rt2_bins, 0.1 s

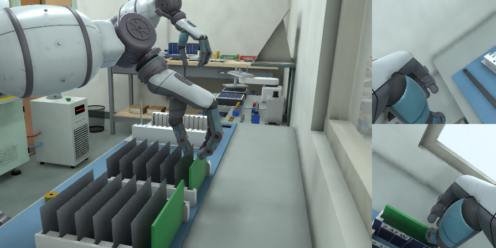R 852 -288 114, 7 0 -100, 98 -17 7, 12, tips 22 42 153, 30 74 154, 6 75 155. L 799 391 225, 0 0 -100, -97 26 0, 41, tips 22 -27 153, 30 -89 155, 6 -88 155. Base. Camera 885 -949 351, -8 96 -27, 100 9 2

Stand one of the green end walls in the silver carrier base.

0 129 127 124 126 128 126 230 128 128 128 128 128 128 128 128 128 128 128 128 128 128 128 167 128 128 128 128 128 128 128 128 128 128 128 128
